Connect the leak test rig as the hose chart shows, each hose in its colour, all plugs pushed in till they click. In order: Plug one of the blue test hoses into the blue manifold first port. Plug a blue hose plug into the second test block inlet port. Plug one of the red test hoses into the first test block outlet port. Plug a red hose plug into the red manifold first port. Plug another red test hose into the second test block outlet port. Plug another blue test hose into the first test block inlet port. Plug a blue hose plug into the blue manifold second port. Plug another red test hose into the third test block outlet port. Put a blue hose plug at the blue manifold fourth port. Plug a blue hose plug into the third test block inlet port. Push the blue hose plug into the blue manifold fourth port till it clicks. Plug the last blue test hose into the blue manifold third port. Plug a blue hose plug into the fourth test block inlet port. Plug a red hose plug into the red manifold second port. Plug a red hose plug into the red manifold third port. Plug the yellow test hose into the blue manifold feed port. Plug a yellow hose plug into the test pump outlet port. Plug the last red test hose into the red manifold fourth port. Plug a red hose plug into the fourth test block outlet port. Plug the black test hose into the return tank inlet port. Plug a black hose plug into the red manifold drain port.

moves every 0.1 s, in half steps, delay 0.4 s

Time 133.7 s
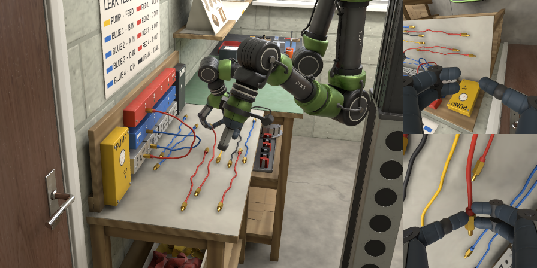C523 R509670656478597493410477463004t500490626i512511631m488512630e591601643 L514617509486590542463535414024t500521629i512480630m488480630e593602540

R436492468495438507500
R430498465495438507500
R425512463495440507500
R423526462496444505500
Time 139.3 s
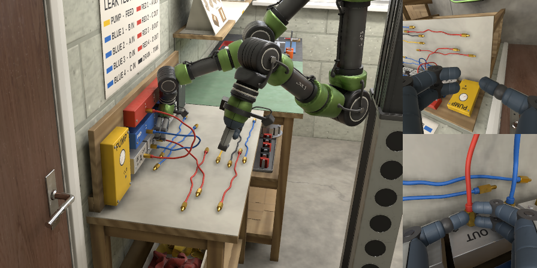C523 R464677641485593468488466407004t500491627i512511631m488512632e547580642 L514617509486590542463535414024t500521629i512480630m488480630e593602540

hold
hold
R496488505
R503488503t500508495i500491495m500491494
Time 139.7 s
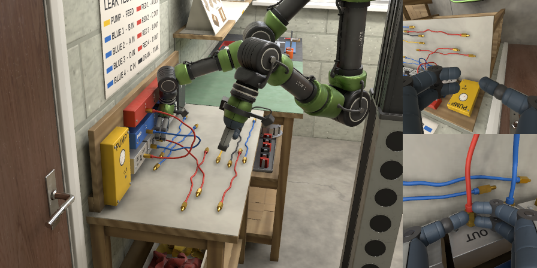C523 R464677641485593468487466407004t500490627i512511631m488512632e547581642 L514617509486590542463535414024t500521629i512480630m488480630e593602540

Rt500503498i500497499m500497498
Rt500500499i500501500m500501499
Rt500498500i500502500m500502500
Rt500497500i500503500m500504500
R504496502t500495500i500504499m500505500
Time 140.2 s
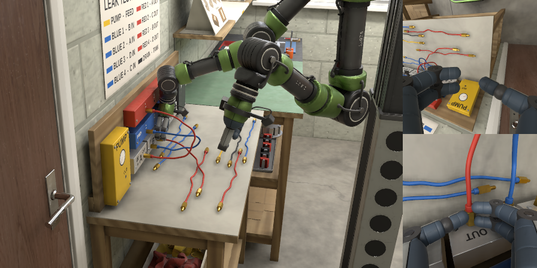C523 R464676641485593468488466407005t500490628i512511631m488512633e548582642 L514617509486590542463535414024t500521629i512480630m488480630e593602540

Rt500492501i500508499m500507499
Rt500493501i500506499
Rm500503499
Rt500497501
